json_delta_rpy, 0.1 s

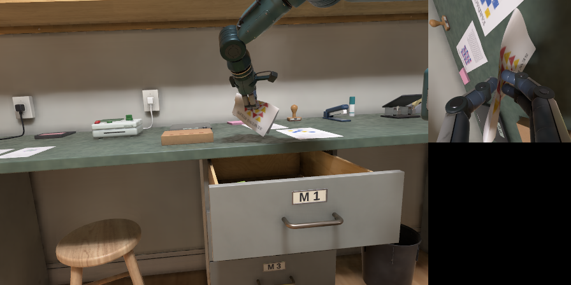R 597 336 299, 63 -38 -68, -63 27 -73, 2, tips 0 -8 122, 10 9 123, -10 8 123. Camera -228 532 336, 98 -8 -18, -9 -99 -5

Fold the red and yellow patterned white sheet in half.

{"arm": {"position": {"x": 1.6, "y": 0.5, "z": -5.1}, "rotation": {"roll": -5.4, "pitch": 1.0, "yaw": 4.0}, "grip": 0.01}}
